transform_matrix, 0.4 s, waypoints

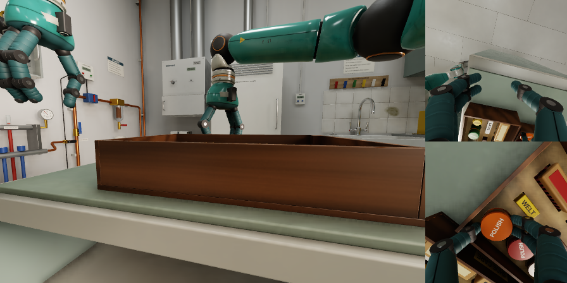R 598 -93 903, -2 4 -100, 43 -90 -4, 48, tips 0 -33 145, 12 32 147, -12 32 146. L 508 226 996, 0 0 -100, 98 -19 0, 51, tips 0 35 146, 12 -33 147, -12 -33 147. Base. Camera 183 -13 942, 99 -14 -9, -14 -99 0
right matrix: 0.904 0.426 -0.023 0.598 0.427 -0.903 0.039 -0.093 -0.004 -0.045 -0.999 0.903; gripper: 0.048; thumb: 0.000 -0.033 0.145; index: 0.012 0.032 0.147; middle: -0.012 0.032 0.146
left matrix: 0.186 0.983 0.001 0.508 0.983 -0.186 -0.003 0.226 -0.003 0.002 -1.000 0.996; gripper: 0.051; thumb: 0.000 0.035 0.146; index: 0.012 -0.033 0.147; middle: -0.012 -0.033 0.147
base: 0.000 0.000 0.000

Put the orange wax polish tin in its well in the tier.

right matrix: 0.904 0.426 -0.022 0.598 0.427 -0.904 0.039 -0.094 -0.003 -0.045 -0.999 0.899; gripper: 0.033; thumb: 0.000 -0.022 0.143; index: 0.012 0.024 0.145; middle: -0.012 0.024 0.145
left matrix: 0.186 0.983 0.002 0.508 0.983 -0.186 -0.004 0.226 -0.003 0.002 -1.000 0.996; gripper: 0.052; index: 0.012 -0.034 0.147; middle: -0.012 -0.034 0.147
